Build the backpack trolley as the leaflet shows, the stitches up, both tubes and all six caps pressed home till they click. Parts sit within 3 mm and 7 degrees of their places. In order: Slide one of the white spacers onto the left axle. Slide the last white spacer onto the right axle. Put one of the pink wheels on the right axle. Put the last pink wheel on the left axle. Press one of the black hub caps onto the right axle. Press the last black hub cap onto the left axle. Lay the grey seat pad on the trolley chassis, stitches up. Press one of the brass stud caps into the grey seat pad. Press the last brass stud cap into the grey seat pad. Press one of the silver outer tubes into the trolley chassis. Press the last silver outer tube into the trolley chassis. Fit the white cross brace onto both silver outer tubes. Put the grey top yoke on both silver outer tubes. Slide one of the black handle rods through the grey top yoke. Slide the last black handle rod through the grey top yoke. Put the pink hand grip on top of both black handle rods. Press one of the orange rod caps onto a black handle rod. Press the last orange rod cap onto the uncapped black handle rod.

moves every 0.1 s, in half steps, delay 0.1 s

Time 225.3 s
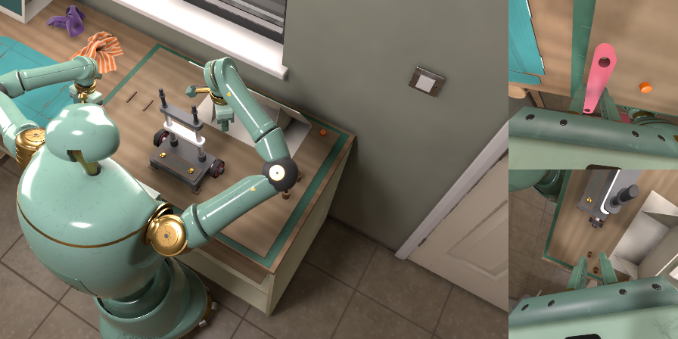C561 R480781441497600498486501599024e518748383 L349848495481594470585500447025e296787476

L521492498501492498500
L546484497501482498500
L576474498503472499500
L597468496503464497500
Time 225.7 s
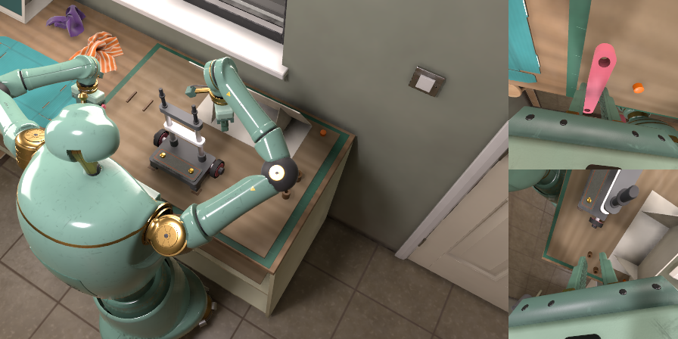C561 R480781441497600498486501599024e518748383 L355846495484594469589500455025e301788480

L605462497505462498500
L605456502505460498500
L605450506505460498500
L602444507508460497500
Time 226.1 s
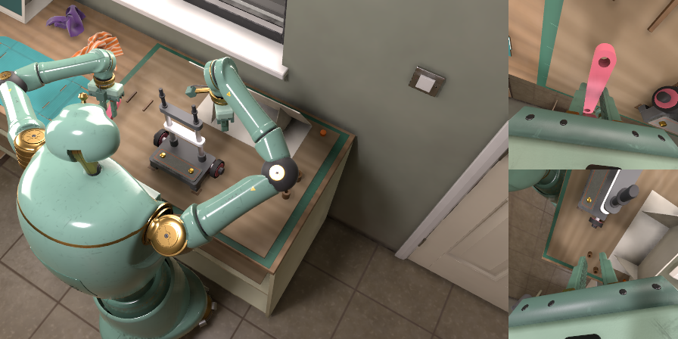C561 R480781441497600498486501599024e518748383 L377838495494595469598500481025e314788488

L603440506508460497500
L602438503507462499500
L600436498505462498500
L597432494505460498500
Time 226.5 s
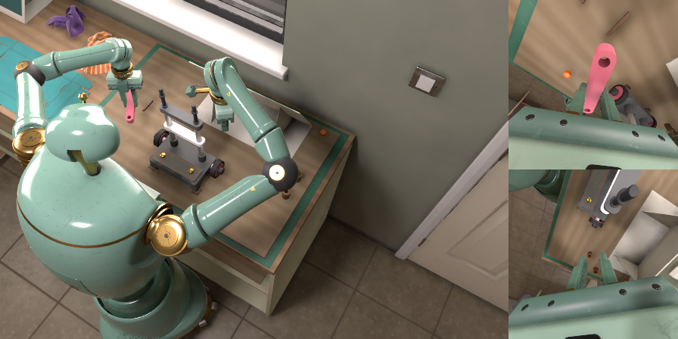C561 R480781441497600498486501599024e518748383 L398826496502596474600500509025e330782495

L594426492505460498500
L590422491503462497500
L587420487504462495500
L583418483505462494500
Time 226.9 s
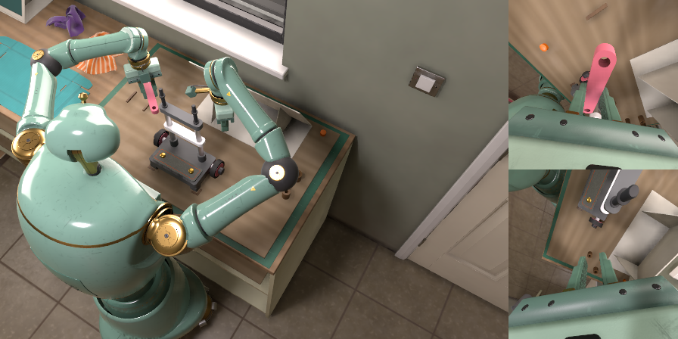C561 R480781441497600498486501599024e518748383 L418810494510597478593498537025e345771496

L574412477506462492500
L568406472507464490500
L562402465507464485500
L556402460505466485500
